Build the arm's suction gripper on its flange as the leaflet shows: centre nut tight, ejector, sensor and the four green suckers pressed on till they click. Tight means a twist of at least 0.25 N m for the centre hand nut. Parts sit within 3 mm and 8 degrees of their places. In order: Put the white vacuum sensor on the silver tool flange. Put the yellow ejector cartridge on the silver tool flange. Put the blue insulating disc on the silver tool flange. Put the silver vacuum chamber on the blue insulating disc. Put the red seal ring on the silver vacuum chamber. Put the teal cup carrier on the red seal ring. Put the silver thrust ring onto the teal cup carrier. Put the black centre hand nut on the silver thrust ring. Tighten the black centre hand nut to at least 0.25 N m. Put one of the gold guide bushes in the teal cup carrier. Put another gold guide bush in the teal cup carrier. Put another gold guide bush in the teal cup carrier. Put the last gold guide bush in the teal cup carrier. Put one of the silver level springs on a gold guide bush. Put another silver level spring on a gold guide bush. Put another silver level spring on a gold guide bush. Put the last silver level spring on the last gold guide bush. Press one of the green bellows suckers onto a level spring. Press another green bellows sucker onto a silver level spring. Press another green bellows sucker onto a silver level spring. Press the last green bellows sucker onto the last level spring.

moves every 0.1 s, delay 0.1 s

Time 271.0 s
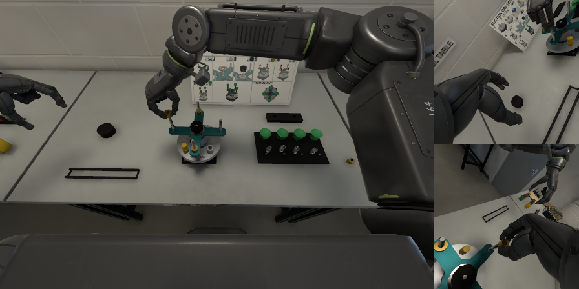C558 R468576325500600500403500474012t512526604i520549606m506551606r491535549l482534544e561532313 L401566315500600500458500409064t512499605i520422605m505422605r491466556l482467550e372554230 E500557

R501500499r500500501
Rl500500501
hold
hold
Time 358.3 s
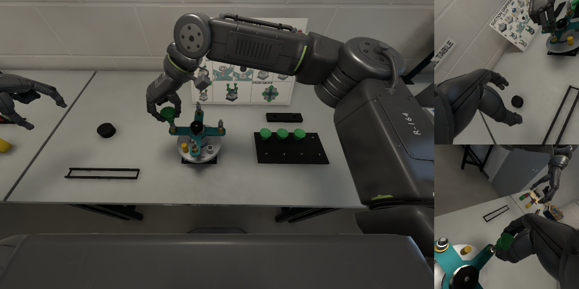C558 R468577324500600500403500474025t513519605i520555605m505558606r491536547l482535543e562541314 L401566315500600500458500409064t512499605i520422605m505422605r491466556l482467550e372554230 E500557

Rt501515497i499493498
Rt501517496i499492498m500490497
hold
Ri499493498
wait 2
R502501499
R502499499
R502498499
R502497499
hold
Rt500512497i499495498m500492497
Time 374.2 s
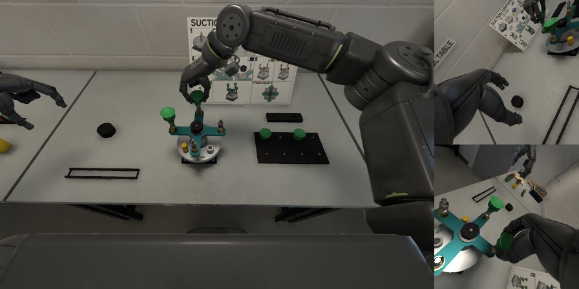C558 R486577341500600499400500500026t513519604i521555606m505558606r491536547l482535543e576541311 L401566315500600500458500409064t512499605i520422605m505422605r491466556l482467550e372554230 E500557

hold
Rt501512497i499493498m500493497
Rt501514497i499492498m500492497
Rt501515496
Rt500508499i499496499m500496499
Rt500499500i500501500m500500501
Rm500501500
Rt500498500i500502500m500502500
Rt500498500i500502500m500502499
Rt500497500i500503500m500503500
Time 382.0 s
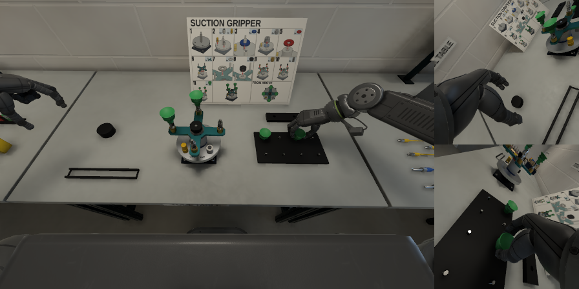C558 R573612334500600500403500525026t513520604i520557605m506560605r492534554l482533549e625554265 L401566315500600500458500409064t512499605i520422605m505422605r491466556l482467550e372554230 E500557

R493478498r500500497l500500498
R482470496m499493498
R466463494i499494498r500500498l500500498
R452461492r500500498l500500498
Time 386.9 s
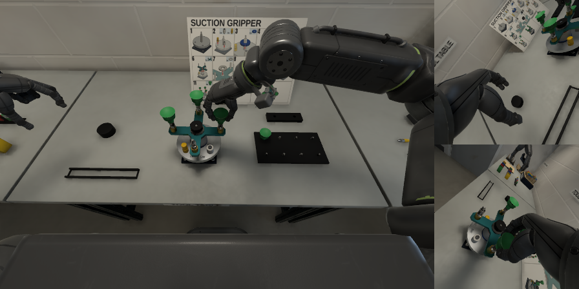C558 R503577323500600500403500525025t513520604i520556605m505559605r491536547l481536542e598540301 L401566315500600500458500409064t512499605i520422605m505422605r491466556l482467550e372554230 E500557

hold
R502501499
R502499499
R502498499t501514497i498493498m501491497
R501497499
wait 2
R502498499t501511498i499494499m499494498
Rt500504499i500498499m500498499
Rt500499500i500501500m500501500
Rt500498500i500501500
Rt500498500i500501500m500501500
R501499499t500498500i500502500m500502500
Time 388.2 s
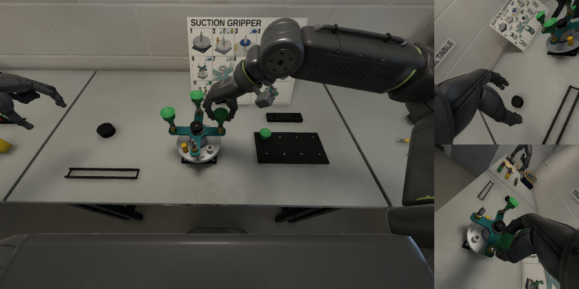C558 R503577323500600500403500525030t513518605i520559605m506562605r491536547l481536542e598540300 L401566315500600500458500409064t512499605i520422605m505422605r491466556l482467550e372554230 E500557

Rt500494500i500506500m500505500r500499501l500499501
Rt500490500i500511500m500510500l501498502
Rm500507500r500500504l501497504
Rm499504500r500499504l500499504
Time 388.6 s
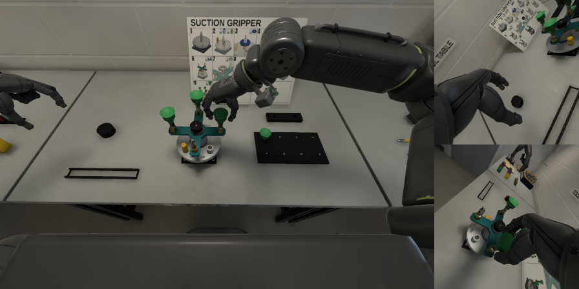C558 R503577323500600500403500525047t513510605i520569605m506570605r491535548l482534544e598540301 L401566315500600500458500409064t512499605i520422605m505422605r491466556l482467550e372554230 E500557

Rr500499506l500500503
Rl500500501
R501498499r500500504l501500501
R501489499l501500501
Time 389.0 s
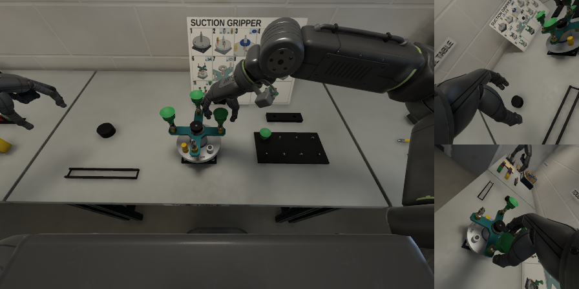C558 R503577323500600500403500525050t513508605i520570605m505570605r491534554l482533547e598540301 L401566315500600500458500409064t512499605i520422605m505422605r491466556l482467550e372554230 E500557

R502478499
R508465501l500500501
R517459503l500500501e506482492
R532469507l500500501
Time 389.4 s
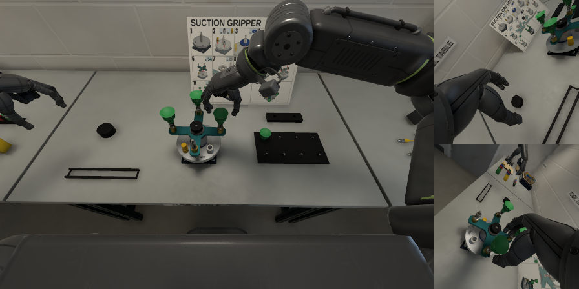C558 R505568324500600500403500525050t513508605i520570605m505570605r491534556l482533549e598536299 L401566315500600500458500409064t512499605i520422605m505422605r491466556l482467550e372554230 E500557

R546488511
R552511512l500500501
R552529513
R547542511
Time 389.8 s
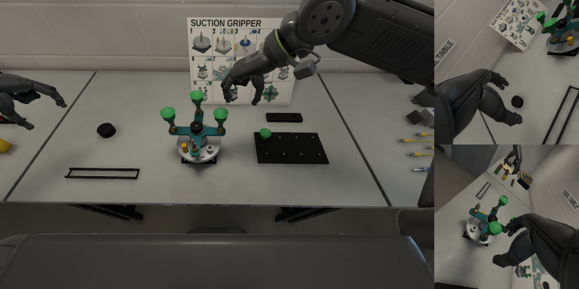C558 R519568328500600500403500525050t513508605i520570605m505570605r491534556l482533550e608539292 L401566315500600500458500409064t512499605i520422605m505422605r491466556l482467550e372554230 E500557

R542549510
R539552509l501500500e520522477
R538553509500501500500e517520478
R537553509e514519480
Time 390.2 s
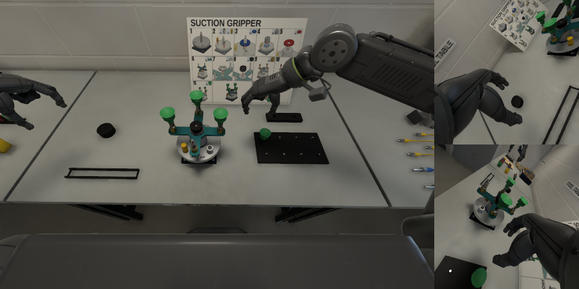C558 R532584332500600500403500525050t513508605i520570605m505570605r491534556l482533550e615547284 L401566315500600500458500409064t512499605i520422605m505422605r491466556l482467550e372554230 E500557

R535552508e512518482
R528546506
R520538503
R511526502
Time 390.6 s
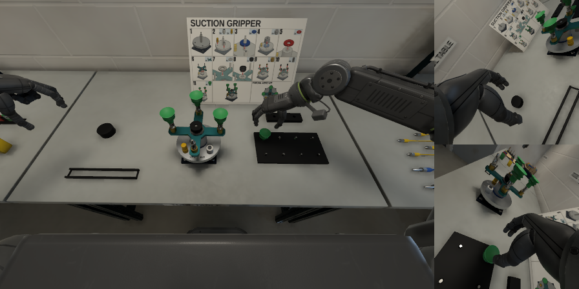C558 R542600334499600500403499526050t513508605i520570605m505570605r491534556l482533550e618553279 L401566315500600500458500409064t512499605i520422605m505422605r491466556l482467550e372554230 E500557

R505517500
R502510499
R501505499
hold
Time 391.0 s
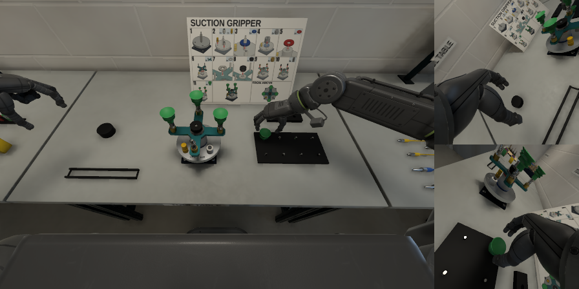C558 R543605335500600500403500526050t513508605i520570605m505570605r491534556l482533550e619554279 L401566315500600500458500409064t512499605i520422605m505422605r491466556l482467550e372554230 E500557

hold
R500500499
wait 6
R499509500
R499518500500499499500
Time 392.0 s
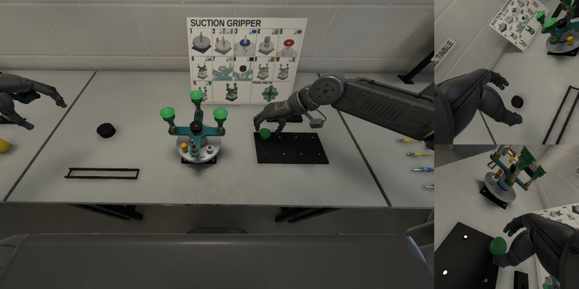C558 R543605335500600500403500526050t513508605i520570605m505570605r491534556l482533550e618554279 L401566315500600500458500409064t512499605i520422605m505422605r491466556l482467550e372554230 E500557

R499522499
R500521499
hold
R501507499
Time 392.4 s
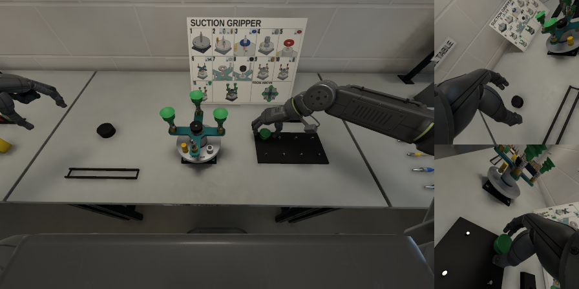C558 R543612335501600500403501525050t513508605i520570605m505570605r491534556l482533550e618557280 L401566315500600500458500409064t512499605i520422605m505422605r491466556l482467550e372554230 E500557

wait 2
R500500499
hold
Rt500505500i500494500m500495500
hold
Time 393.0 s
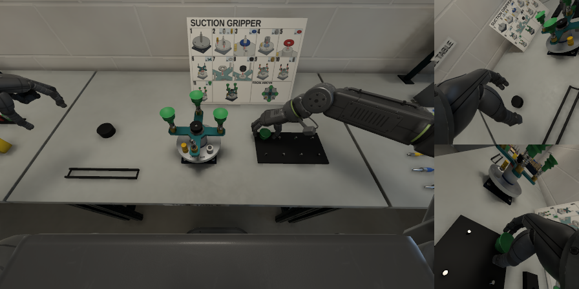C558 R543613335501600500403501525050t513508605i520570605m505570605r491534556l482533550e618557280 L401566315500600500458500409064t512499605i520422605m505422605r491466556l482467550e372554230 E500557

Rt500505500m500495500
Rt500504500i500495500m500495500
Rt500504500i500495500m500495500
Rt500504500m500495500
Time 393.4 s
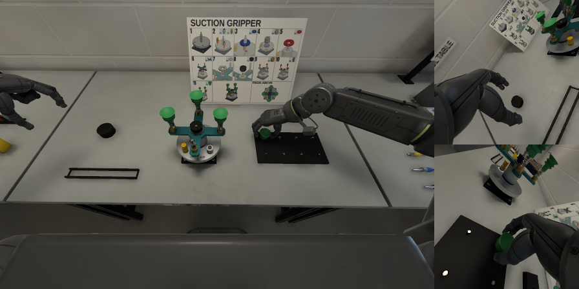C558 R543613335501600500403501525037t513514605i520563605m505564605r491534556l482533550e617557280 L401566315500600500458500409064t512499605i520422605m505422605r491466556l482467550e372554230 E500557

Rt500504500i500496500m500495500
Rt500504500i500496500m500495500
Rt500505500i500496500m500495500
Rt499500500i500496500m500500499
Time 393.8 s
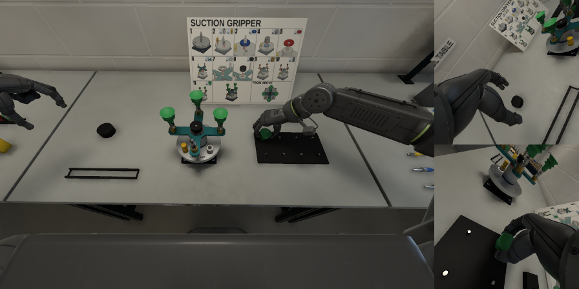C558 R543613335501600500403501525029t513517605i520558605m505559606r491534556l482533550e618557280 L401566315500600500458500409064t512499605i520422605m505422605r491466556l482467550e372554230 E500557

Ri500495500
Rt500505499i500499500m500497499
R501497499t501512498i499498499m500494499r500500498l500500499
R501494499t502514497i499497499m500493499l500500498
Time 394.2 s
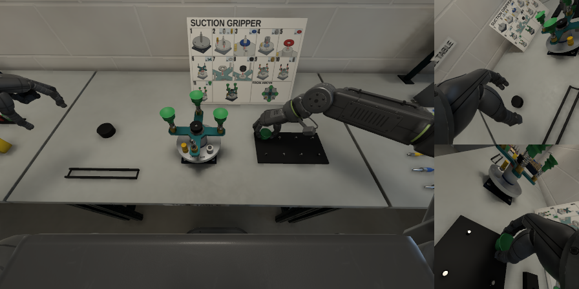C558 R543613335501600500403501525028t512517605i520556606m505559605r491534556l482533550e618557280 L401566315500600500458500409064t512499605i520422605m505422605r491466556l482467550e372554230 E500557

R501486499m500493498r500500497
R500476499i499495499l501500498
R498463498500499500500t500511498r500500498l501500498
R493450495500497500500r500500498e500482503
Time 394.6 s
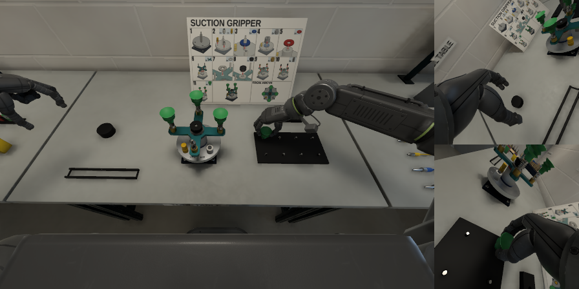C558 R543608335501600500403501525026t514519604i520557605m505559606r491534553l482533547e618555279 L401566315500600500458500409064t512499605i520422605m505422605r491466556l482467550e372554230 E500557

R485442491500496500500e496479508
R475439487500495500500t500513497i500494498m500492497r500500498l500500498e493477513
R467441483500495500500t500514497i500493498m500491497r500500498e487477518
R461443480500494500500t500516496i499493498r500500498e483477522
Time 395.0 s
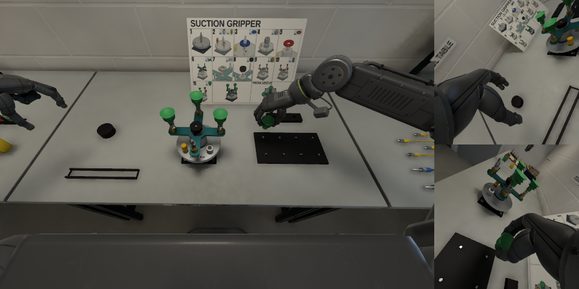C558 R537590332501600500402501521026t513519605i520556605m505558605r492534551l482533545e616548283 L401566315500600500458500409064t512499605i520422605m505422605r491466556l482467550e372554230 E500557

R459444479500494500500m500491497r500501498l500501498e481475523
R458445478500494500500r500501498
R456448477499494500500
R454451475499494501500
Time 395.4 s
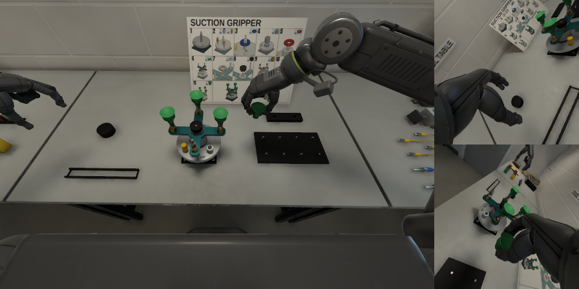C558 R524571326501600500401501515025t513519605i520556605m505558605r492535548l482534543e609540290 L401566315500600500458500409064t512499605i520422605m505422605r491466556l482467550e372554230 E500557

R449458473500494501500
R445467472500494501500r500501499l500501500
R441478470500494501500e456476527
R438489468500494500500e452478526
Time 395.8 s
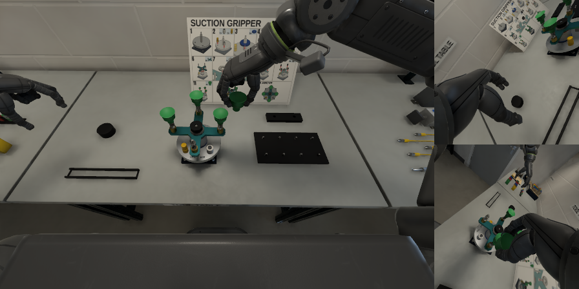C558 R507559318501600500400501508025t513519605i520556605m506558605r492535548l482535543e597532299 L401566315500600500458500409064t512499605i520422605m505422605r491466556l482467550e372554230 E500557

R442505469500495500500e455485523
R450522473500495501500
R464534480500496501500
R480539488500496501500
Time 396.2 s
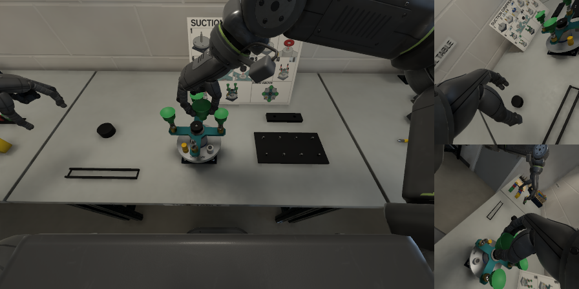C558 R489561308502600500400502502025t513519605i520556605m506558605r492535547l482535543e584529306 L401566315500600500458500409064t512499605i520422605m505422605r491466556l482467550e373554230 E500557

R492535494
R498525497
R500515499t500511498i500496499m499492498r500501499
R501508499500500501500
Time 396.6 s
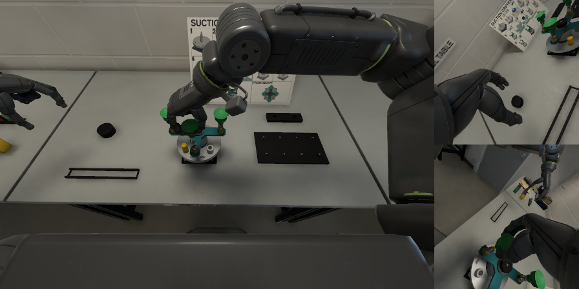C558 R485571306501600500400501499025t513519605i520556605m506558605r492536547l482535543e582533308 L401566315500600500458500409064t512499605i520422605m505422605r491466556l482467550e372554230 E500557

R501504499
hold
hold
hold
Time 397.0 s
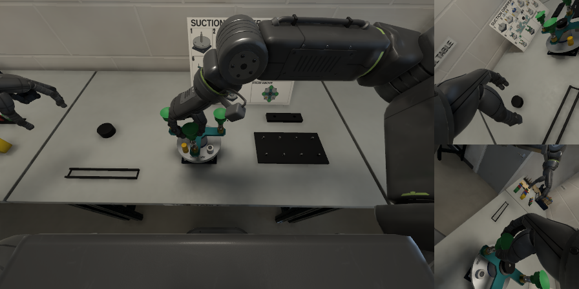C558 R485573307500600500400500499026t513519605i520556605m505558606r492536547l482535543e582534308 L401566315500600500458500409064t512499605i520422605m505422605r491466556l482467550e372554230 E500557

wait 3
R501499498
R501500498
R501502498
R501505498
R501506498
R501507499
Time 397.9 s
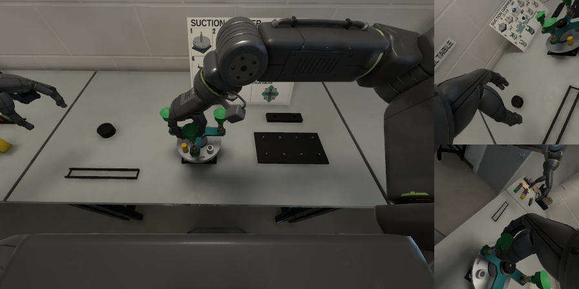C558 R485574306501600500400501499026t513519605i520556605m505558606r492536547l482535543e582535308 L401566315500600500458500409064t512499605i520422605m505422605r491466556l482467550e372554230 E500557

R501506499
R501506499
R501505499
R501504499
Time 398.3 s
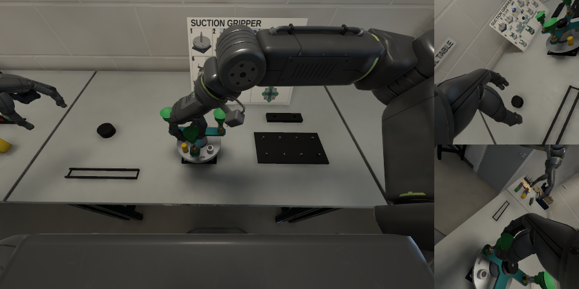C558 R485576306501600500400501499026t513519605i520556605m505558606r492536547l482535543e582536308 L401566315500600500458500409064t512499605i520422605m505422605r491466556l482467550e372554230 E500557

R501503499
R501502499
R501502499
R501503499
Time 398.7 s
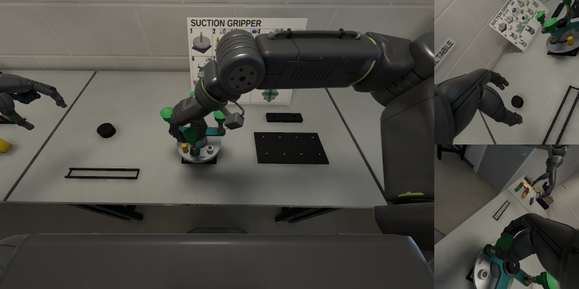C558 R485577306501600500400501499026t513519605i520556605m505558606r492536547l482535543e582537308 L401566315500600500458500409064t512499605i520422605m505422605r491466556l482467550e372554230 E500557

R501503499
R501503499m500492496
Rt500514497m500491496
Rt500515496i499495499
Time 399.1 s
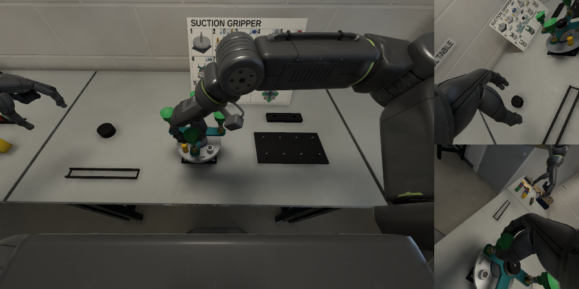C558 R485578306500600500400500499026t513519605i520556605m505557605r492536547l482535543e582537309 L401566315500600500458500409064t512499605i520422605m505422605r491466556l482467550e372554230 E500557

Rt500516496m500490497
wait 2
R501500499m500490496
R501499499
R501498499e501495499
R501497499e501494499
Re499498500
